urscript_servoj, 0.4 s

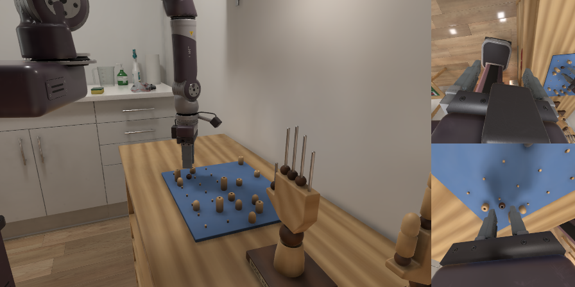R joints 49 48 39 92 4 2 -135, 270 -429 66, 0 1 -100, -99 14 0, 30. L joints -39 19 29 99 0 33 39, 348 -48 276, 0 0 -100, 0 -100 0, 94. Torso joints 836. Base. Camera -555 -450 394, 95 -7 -31, -8 -100 0
servoj([0.8539, 0.8346, 0.6768, 1.6073, 0.0673, 0.0288, -2.3478]) # right
rq_move(173) # right
servoj([-0.6875, 0.3379, 0.5069, 1.7248, 0.0000, 0.5700, 0.6873]) # left
rq_move(0) # left
set_torso([0.836])
set_base([0.000, 0.000, 0.0000])

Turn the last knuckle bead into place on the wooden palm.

servoj([0.8440, 0.9528, 0.6682, 1.5213, 0.0485, 0.0058, -2.3195]) # right
set_base([0.000, 0.000, 0.0005])
